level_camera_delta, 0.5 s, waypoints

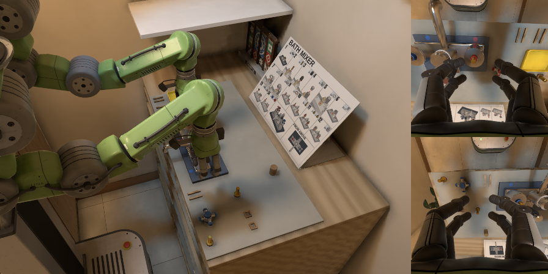R -3 713 568, 1 100 0, -33 1 94, 34, tips 18 -25 146, 18 25 147, -18 25 147, -18 -25 147. L -62 747 849, 0 100 1, -33 -1 94, 53, tips 18 34 146, 18 -34 146, -18 -34 147, -18 34 147. Base. Camera 896, 0 72 69, 100 0 0

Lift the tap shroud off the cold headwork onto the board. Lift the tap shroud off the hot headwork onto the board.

R485497609500500500504t500497500i500503500m500503500r500497500 L498533485499500501503t500501500i500498500m500498500r500502500 B500500500
